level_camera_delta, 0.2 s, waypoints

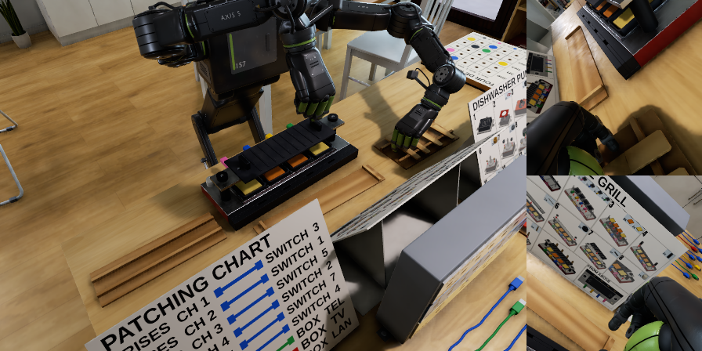R 72 455 636, -19 95 25, 57 31 -76, 12, tips 16 28 124, 15 67 125, 6 43 74, -10 40 66, -21 39 60. L 381 742 837, 0 100 0, 83 0 55, 19, tips 15 -23 125, 15 -71 125, 6 -43 74, -10 -40 66, -21 -39 59. Base. Camera 767, -3 71 70, 100 5 0

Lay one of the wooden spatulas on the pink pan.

R500500500500500500499t500500500i500500500m500500500l500500500 L501498503500500500492t500494500i500507500m500500500r500500500l500500500 B500500500
